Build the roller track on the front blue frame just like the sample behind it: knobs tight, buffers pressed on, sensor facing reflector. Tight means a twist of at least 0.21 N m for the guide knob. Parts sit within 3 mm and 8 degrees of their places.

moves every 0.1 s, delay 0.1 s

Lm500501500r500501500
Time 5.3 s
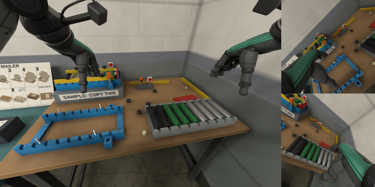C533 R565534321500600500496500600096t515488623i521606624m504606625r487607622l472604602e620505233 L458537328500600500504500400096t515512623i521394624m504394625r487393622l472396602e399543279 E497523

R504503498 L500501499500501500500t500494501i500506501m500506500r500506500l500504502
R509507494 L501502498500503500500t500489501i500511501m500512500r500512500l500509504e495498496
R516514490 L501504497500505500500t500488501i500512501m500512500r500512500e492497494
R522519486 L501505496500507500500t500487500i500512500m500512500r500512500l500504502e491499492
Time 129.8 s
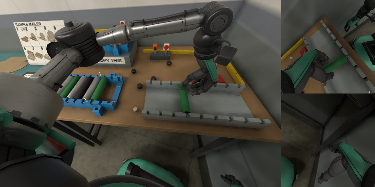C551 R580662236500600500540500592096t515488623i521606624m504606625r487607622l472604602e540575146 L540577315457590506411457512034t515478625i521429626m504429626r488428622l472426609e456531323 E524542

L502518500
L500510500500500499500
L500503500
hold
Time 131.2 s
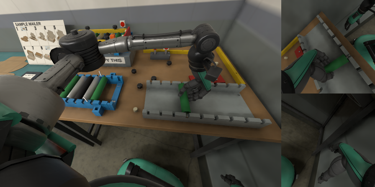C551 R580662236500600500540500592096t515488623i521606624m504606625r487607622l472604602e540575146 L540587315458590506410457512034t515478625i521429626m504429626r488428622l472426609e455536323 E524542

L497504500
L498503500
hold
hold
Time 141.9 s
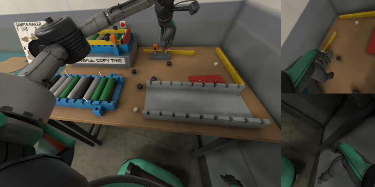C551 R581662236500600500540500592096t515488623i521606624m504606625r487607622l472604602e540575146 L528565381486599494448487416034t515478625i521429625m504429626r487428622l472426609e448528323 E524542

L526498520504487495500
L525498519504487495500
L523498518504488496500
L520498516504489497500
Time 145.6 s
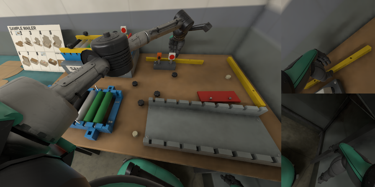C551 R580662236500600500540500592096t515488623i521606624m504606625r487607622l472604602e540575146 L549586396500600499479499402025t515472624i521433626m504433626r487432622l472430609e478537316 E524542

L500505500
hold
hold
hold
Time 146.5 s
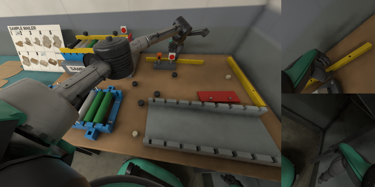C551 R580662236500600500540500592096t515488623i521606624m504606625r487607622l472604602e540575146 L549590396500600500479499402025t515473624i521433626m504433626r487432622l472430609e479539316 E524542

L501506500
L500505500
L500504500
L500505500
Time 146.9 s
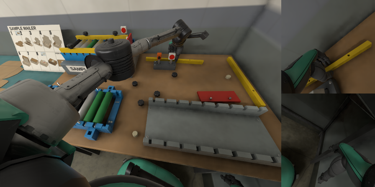C551 R580662236500600500540500592096t515488623i521606624m504606625r487607622l472604602e540575146 L549593396500600499479499402025t515473624i521433626m504433626r487432622l472430609e479540315 E524542

L500505500
L500504500
hold
hold
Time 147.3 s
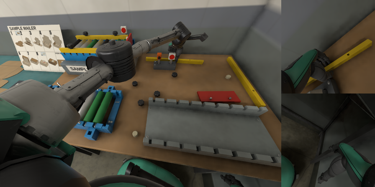C551 R580662236500600500540500592096t515488623i521606624m504606625r487607622l472604602e540575146 L549595396500600499479499402025t515473624i521433626m504433626r487432622l472430609e480541315 E524542

hold
Lt500495500i500506499m500506499r500506500l500505500
hold
Lt500495500i500506500m500506500r500506500l500505500
Lt500496500i500504500m500505500r500506500l500505500
Lt500496500i500502500m500505500r500506500l500505500
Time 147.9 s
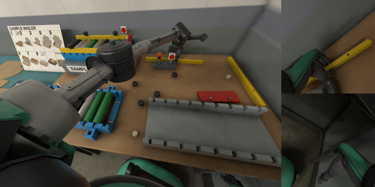C551 R580662236500600500540500592096t515488623i521606624m504606625r487607622l472604602e540575146 L549595396500600500479499402015t515469624i521439625m504438625r487438622l472435609e480541315 E524542

Lt500495498i500503499m501501499r500505500l500506500
Lt502482494i499508497m501503498r501503499
Lt503471488i499514495m501506497r501505498
Lt503469486i499516494m500508497r501506498
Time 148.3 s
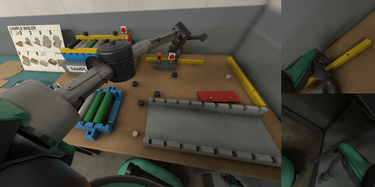C551 R580662236500600500540500592096t515488623i521606624m504606625r487607622l472604602e540575146 L549595396500600500479499402012t515468624i521441625m504440625r487442623l472442609e480541315 E524542

Lt503469486i499517493m500509496l500502500
Lr501506498
Li500518493
hold
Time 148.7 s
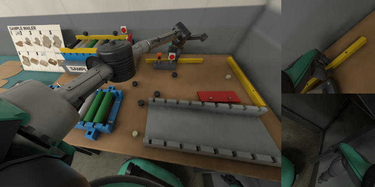C551 R580662236500600500540500592096t515488623i521606624m504606625r487607622l472604602e540575146 L549595396500600500479499402010t516465624i519440625m504441625r487443622l472444609e480541315 E524542

L500495500
L500486500
L500474500
L499464500
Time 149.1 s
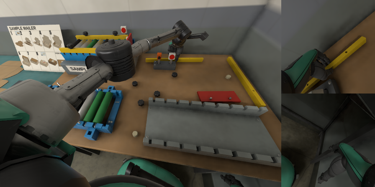C551 R580662236500600500540500592096t515488623i521606624m504606625r487607622l472604602e540575146 L549593396500600499479499402010t517465624i522440626m504441625r488443622l472444609e479540315 E524542

L500457499t500471487m501508497e498478502
L502453498e503475499
L501454496e500478500
L497459492e490482503
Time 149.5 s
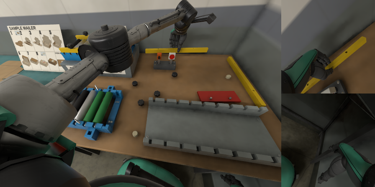C551 R581662236500600500540500592096t515488623i521606624m504606625r487607622l472604602e540575146 L549575396500600500479500402010t517465624i522440625m504441625r488443622l472444609e479531316 E524542

L491470484
L487482473500501500500
L482494463
L479498458499501500500
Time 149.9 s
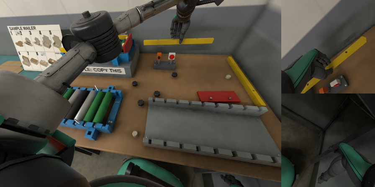C551 R580662236500600500540500592096t515488623i521606624m504606625r487607622l472604602e540575146 L546562388500600500478500402010t517465624i522440625m505441625r488443622l472444609e468526320 E524542

L478499456499502500500e457501506
L479500456e463499503
L480500455e468500501
L481502454499501501500e472502500
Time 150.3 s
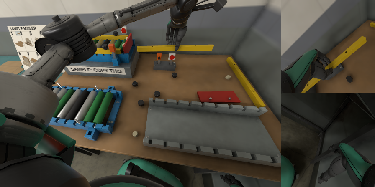C550 R581662236500600500540500592096t515488623i521606624m504606625r487607622l472604602e540575146 L537562370500600501476501403010t517465624i522440625m505441625r488443622l472444609e449527323 E524542

L482500454499502501500e475501498
L482499454e478500498
L481498454499501500500e480499497
L480501455e481501497
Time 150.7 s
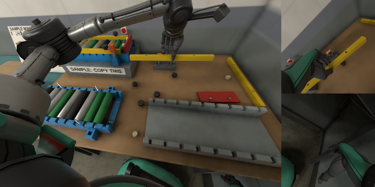C550 R581662236500600500540500592096t515488623i521606624m504606625r487607622l472604602e540575146 L529561350500600501475501403010t517465624i522440625m505441625r488443622l472444609e438527322 E524542

L478499462499501500500t499471487r500505498e480499496
L472501472498502501500
L464500485
L458499497
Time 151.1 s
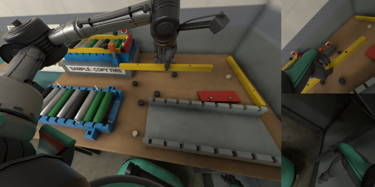C551 R580662236500600500540500592096t515488623i521606624m504606625r487607622l472604602e540575146 L518561334500600501473501404010t517465624i522440625m505441625r487443622l472444609e427527320 E524542

L453500503
L451501504t499471487r501506497
L451502505
L452502505
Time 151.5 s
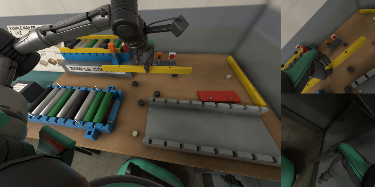C551 R580662236500600500540500592096t515488623i521606624m504606625r487607622l472604602e540575146 L499561334500600500473500404010t516465624i522440625m505441625r487444622l472444609e408529311 E524542

L453501506
L452501506
L452501505
L453500504
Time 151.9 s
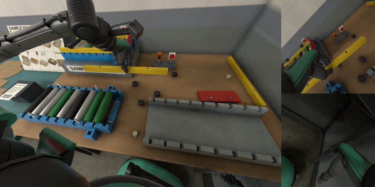C551 R580662236500600500540500592096t515488623i521606624m504606625r487607622l472604602e540575146 L478562336500600500473500404010t517465624i522440625m505442625r487444622l472444609e389530294 E524542

L453500505
L453500505
L453502502e484503451
L452506498e488505450
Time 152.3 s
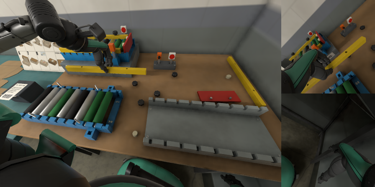C551 R580662236500600500540500592096t515488623i521606624m504606625r487607622l472604602e540575146 L457563338500600500473499404010t517465624i522440625m505442625r487444622l472444609e377529273 E524542

L452509495e492505449
L453510493
L455511493
L460508495t498471487i498519492r501505498
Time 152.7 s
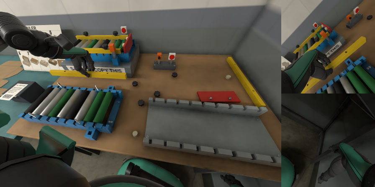C551 R581662236500600500540500592096t515488623i521606624m504606625r487607622l472604602e540575146 L436567337500600500473499404010t517465624i522440625m505442625r487444622l472444609e374532251 E524542

L468507496
L476505497e502504482
L485503498e502505490
L493501499e501502496
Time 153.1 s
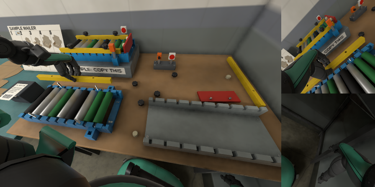C551 R581662236500600500540500592096t515488623i521606624m504606625r487607622l472604602e540575146 L422570335500600500473500404010t516465624i519440625m504442625r487444622l472444609e375533238 E524542

hold
hold
hold
hold
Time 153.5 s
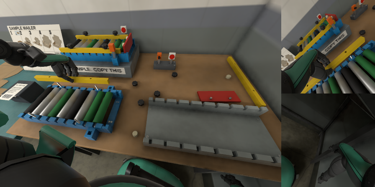C551 R580662236500600500540500592096t515488623i521606624m504606625r487607622l472604602e540575146 L420571335500600500473499404010t516465624i519440625m504442625r487444622l472444609e375533237 E524542

L501501500
L502503500501501500500
L502503500
L502503500501501500500
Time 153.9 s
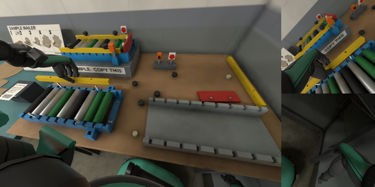C551 R580662236500600500540500592096t515488623i521606624m504606625r487607622l472604602e540575146 L420571335500600500472500404010t516465624i519440625m504442625r487444622l472444609e375533237 E524542

L502504499
L502504499501501500500t498472488
L502504499
L501504499
